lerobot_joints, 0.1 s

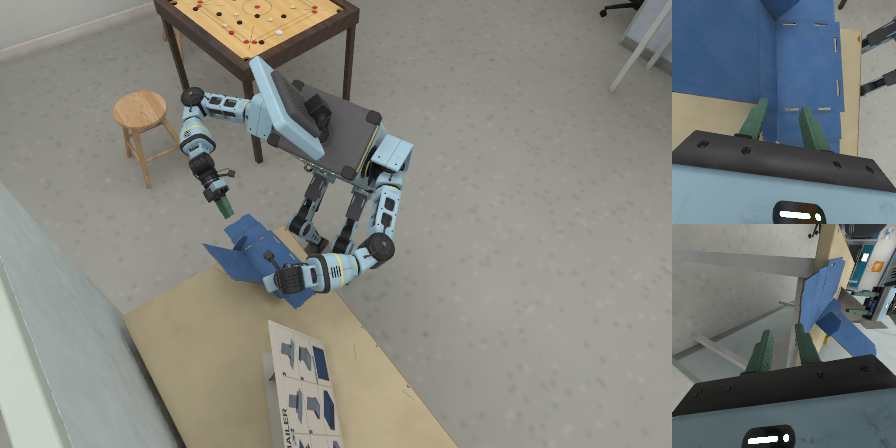R joints 61 84 -36 133 107 -30 38, 444 -217 851, 40 77 -50, -7 56 82, 31. L joints 122 22 -66 61 -70 99 -78, 606 96 925, -25 -51 -82, -85 52 -7, 45. Torso joints 280. Base. Camera 1119 544 2251, -50 -23 -83, -48 88 4
{"right_j1.pos": 60.7, "right_j2.pos": 83.7, "right_j3.pos": -35.8, "right_j4.pos": 133.2, "right_j5.pos": 107.3, "right_j6.pos": -30.5, "right_j7.pos": 38.3, "right_grip.pos": 28, "left_j1.pos": 121.6, "left_j2.pos": 22.2, "left_j3.pos": -66.4, "left_j4.pos": 61.4, "left_j5.pos": -69.6, "left_j6.pos": 99.0, "left_j7.pos": -78.1, "left_grip.pos": 41, "t1.pos": 279.8, "forward.pos": 0.0, "left.pos": 0.0, "turn_left.pos": 0.0}

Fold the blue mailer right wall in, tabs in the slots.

{"right_j1.pos": 60.0, "right_j2.pos": 84.7, "right_j3.pos": -36.8, "right_j4.pos": 134.0, "right_j5.pos": 105.4, "right_j6.pos": -27.9, "right_j7.pos": 46.3, "right_grip.pos": 28, "left_j1.pos": 121.5, "left_j2.pos": 20.5, "left_j3.pos": -65.5, "left_j4.pos": 55.1, "left_j5.pos": -66.9, "left_j6.pos": 100.1, "left_j7.pos": -74.6, "left_grip.pos": 41, "t1.pos": 279.7, "forward.pos": 0.0, "left.pos": 0.2, "turn_left.pos": 0.0}
